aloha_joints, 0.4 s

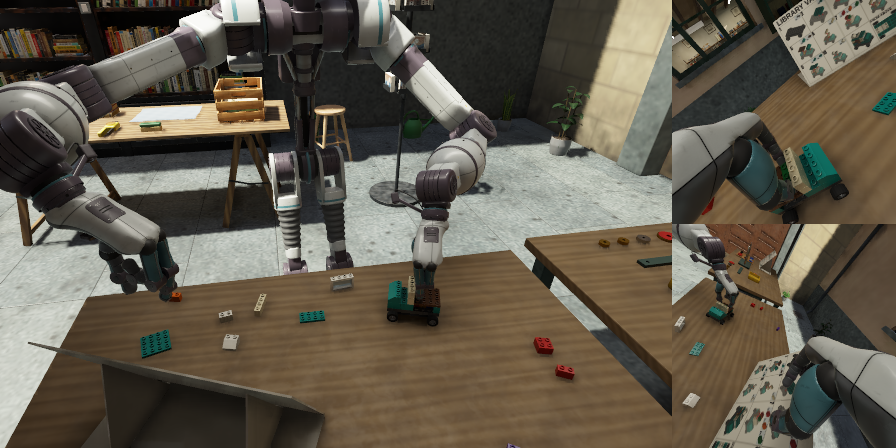R joints 73 55 -61 70 103 -70 -52, 766 -428 318, 0 0 -100, 52 86 0, 26, tips 22 26 153, 22 90 155, 9 54 92. L joints 38 41 -51 104 33 -59 27, 639 134 84, 1 0 -100, -91 41 -1, 13, tips 22 -35 153, 23 -81 155, 9 -56 78. Torso joints 568. Base. Camera 1313 -267 723, -83 23 -52, 27 96 -1
[0.655, 0.717, -0.883, 1.820, 0.575, -1.023, 0.467, 0.11, 0.022, -0.035, 0.153, 0.023, -0.081, 0.155, 0.009, -0.056, 0.078, 1.281, 0.961, -1.062, 1.219, 1.791, -1.225, -0.910, 0.22, 0.022, 0.026, 0.153, 0.022, 0.090, 0.155, 0.009, 0.054, 0.092, 0.568, 0.000, 0.000, 0.000]

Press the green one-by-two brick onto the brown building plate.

[0.650, 0.710, -0.886, 1.804, 0.569, -1.010, 0.463, 0.00, 0.024, -0.056, 0.147, 0.026, -0.061, 0.149, 0.009, -0.055, 0.079, 1.283, 0.958, -1.062, 1.214, 1.790, -1.227, -0.912, 0.21, 0.022, 0.026, 0.153, 0.022, 0.090, 0.155, 0.009, 0.054, 0.092, 0.568, 0.000, 0.000, 0.000]
